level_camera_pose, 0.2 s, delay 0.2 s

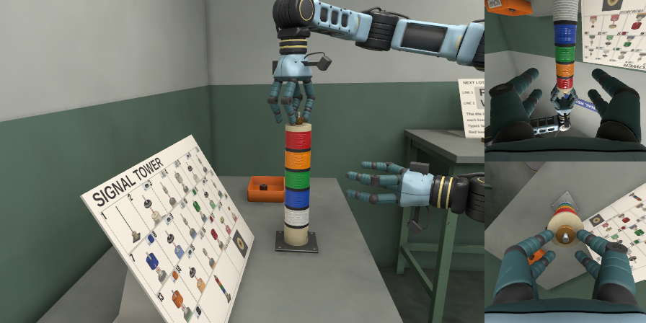R 112 99 774, 0 100 -1, -69 0 -72, 32, tips 19 -24 131, 19 24 131, -19 24 131, -19 -24 131. L 241 219 676, -81 0 58, -58 0 -81, 76, tips 19 46 131, 19 -46 131, -19 -46 131, -19 46 131. Base. Camera 407, 0 25 97, 100 2 0
R528525444500600499431500428032t500500500i500500500m500500500r500500500 L560555419419500558442500419076t500500500i500500500m500500500r500500500 B500500500

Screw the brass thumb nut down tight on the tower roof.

R527525439500600500534500406032 L560555419419500559441500419076t500501500
